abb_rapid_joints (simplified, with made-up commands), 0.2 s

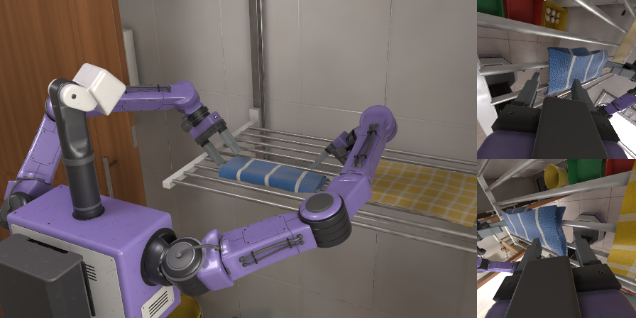R joints 123 58 69 64 4 -121 54, 549 -349 1194, 0 64 -77, -1 -77 -64, 64. L joints 137 12 48 74 15 -69 47, 550 -48 1195, 0 -64 -77, 0 -77 64, 64. Torso joints 766. Camera -668 -828 1847, 78 47 -42, 50 -86 -5
T_ROB_R: MoveAbsJ [122.7,58.1,69.2,64.1,3.6,-121.2,54.2], v10, fine, tool0;
T_ROB_R: g_MoveTo 64.5;
T_ROB_L: MoveAbsJ [136.8,12.4,48.0,74.2,15.3,-69.4,47.3], v10, fine, tool0;
T_ROB_L: g_MoveTo 64.5;
Set_torso [766.2];

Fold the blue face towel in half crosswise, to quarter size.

T_ROB_R: MoveAbsJ [121.9,59.2,69.1,69.0,0.2,-115.5,52.7], v100, fine, tool0;
T_ROB_L: MoveAbsJ [135.6,10.7,47.9,74.4,14.6,-66.7,46.5], v80, fine, tool0;
